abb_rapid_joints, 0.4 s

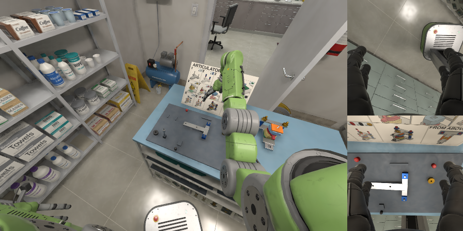R joints 18 32 64 14 126 140 -130, 612 -361 161, 0 0 -100, -53 -85 0, 126, tips 18 -74 147, 18 74 147, -18 74 146, -18 -74 147. L joints 66 -52 91 78 106 163 131, 203 464 85, 0 0 -100, 0 -100 0, 126, tips 18 74 147, 18 -74 147, -18 -74 147, -18 74 147. Torso joints 752. Base. Head -10 50. Camera 112 -9 694, 63 -11 -77, -17 -98 0
T_ROB_R: MoveAbsJ [17.7,31.6,64.1,13.6,126.5,140.0,-129.7], vmax, fine, tool0;
T_ROB_R: g_MoveTo 126.1;
T_ROB_R: Set_thumb [17.9,-74.4,147.1];
T_ROB_R: Set_index [18.4,73.6,146.5];
T_ROB_R: Set_middle [-18.4,73.8,146.4];
T_ROB_R: Set_ring [-18.4,-73.5,146.6];
T_ROB_L: MoveAbsJ [65.8,-51.7,91.4,78.2,106.5,163.3,130.7], vmax, fine, tool0;
T_ROB_L: g_MoveTo 126.1;
T_ROB_L: Set_thumb [18.4,74.0,146.6];
T_ROB_L: Set_index [18.4,-74.1,146.5];
T_ROB_L: Set_middle [-18.4,-74.1,146.5];
T_ROB_L: Set_ring [-18.4,74.1,146.5];
Set_torso [752.2];
Set_base [0.0,0.0,0.0];
Set_head [-9.9,50.3];

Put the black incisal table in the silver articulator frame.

T_ROB_R: MoveAbsJ [17.9,31.5,64.2,13.6,126.6,140.0,-129.8], vmax, fine, tool0;
T_ROB_R: Set_thumb [18.0,-74.1,146.6];
T_ROB_R: Set_index [18.4,74.0,146.4];
T_ROB_R: Set_middle [-18.4,74.1,146.3];
T_ROB_R: Set_ring [-18.4,-73.9,146.4];
T_ROB_L: MoveAbsJ [65.8,-52.0,91.4,78.6,106.5,163.3,130.7], vmax, fine, tool0;
Set_base [9.7,12.9,0.0];
